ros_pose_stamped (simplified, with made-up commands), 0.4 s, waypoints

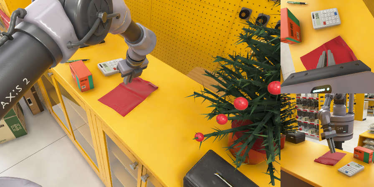R 671 -178 1045, 35 20 -91, 58 -81 4, 7. Camera 8 -246 1580, 74 1 -68, 5 -100 4
pose: {position: {x: 0.6708, y: -0.1779, z: 1.0449}, orientation: {x: -0.930, y: -0.303, z: -0.202, w: 0.044}}
gripper: {position: 0.0072}

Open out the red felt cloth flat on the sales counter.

pose: {position: {x: 0.7020, y: -0.2211, z: 1.0189}, orientation: {x: -0.903, y: -0.220, z: -0.359, w: 0.084}}
gripper: {position: 0.0086}
